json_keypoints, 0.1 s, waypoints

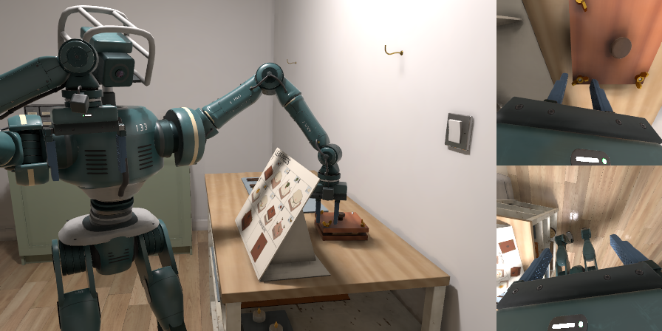R 397 -125 334, 0 0 -100, 0 -100 0, 110. L 321 574 67, 0 0 -100, 70 72 0, 42. Base. Camera 1178 -250 516, -83 51 -23, 53 85 0
{"right": {"points": [397.4, -125.1, 454.0, 397.4, -60.2, 334.0, 397.4, -190.2, 334.0]}, "left": {"points": [321.1, 573.6, 186.6, 342.8, 596.1, 66.6, 299.7, 551.6, 66.5]}, "base": [0.0, 0.0, 0.000]}

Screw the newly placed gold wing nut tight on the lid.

{"right": {"points": [397.4, -125.4, 453.8, 397.4, -60.4, 333.9, 397.4, -190.4, 333.8]}, "left": {"points": [321.5, 573.8, 187.6, 314.5, 604.4, 67.7, 328.0, 543.8, 67.6]}, "base": [-0.4, 0.3, 0.000]}
